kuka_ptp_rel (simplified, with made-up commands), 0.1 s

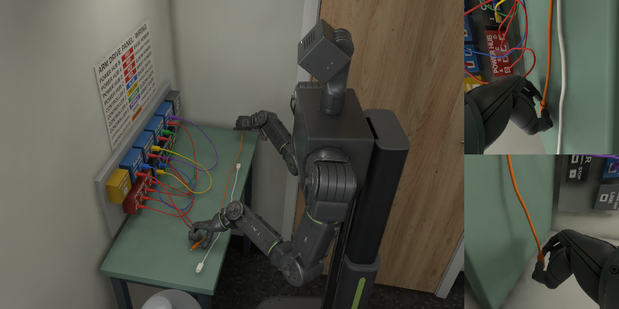R joints -3 6 66 94 32 -47 -93, 288 -652 897, 3 -73 -68, 100 4 0, 3, tips 15 28 90, 16 49 91, 6 38 54, -8 35 49, -18 34 45. L joints 4 4 -52 91 -46 -64 10, 444 15 854, 45 57 -68, -79 62 0, 9, tips 15 -24 90, 15 -54 92, 6 -37 57, -8 -34 52, -18 -33 47. Torso joints 855. Base. Camera 282 982 1975, 3 -80 -60, -100 -3 0

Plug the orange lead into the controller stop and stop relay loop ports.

R: GRIP(0.0)
L: PTP_REL {A1 0.03, A2 0.03, A3 0.04, A4 -0.10, A5 0.02, A6 0.10, A7 0.06}
L: GRIP(9.0)
L: SET_little({little_x -0.8, little_y 0.4, little_z 1.2})
